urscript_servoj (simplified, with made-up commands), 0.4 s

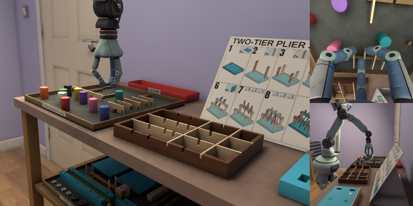R joints -24 20 106 -6 45 36, 412 188 93, 0 -1 -100, 99 -13 0, 23, tips 0 -20 146, 17 10 146, -17 10 147. Torso joints 230. Base. Camera 84 -712 280, 48 84 -26, 87 -49 4
servoj([-0.4218, 0.3507, 1.8519, -0.1122, 0.7891, 0.6296])
rq_move(213)
set_thumb([0.000, -0.020, 0.146])
set_index([0.017, 0.010, 0.146])
set_middle([-0.017, 0.010, 0.147])
set_torso([0.230])
set_base([0.000, 0.000, 0.0000])

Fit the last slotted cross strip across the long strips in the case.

servoj([-0.5900, 0.4214, 1.7406, -0.1251, 0.8458, 0.5443])
set_thumb([0.000, -0.019, 0.146])
set_index([0.018, 0.010, 0.146])
set_middle([-0.017, 0.010, 0.146])
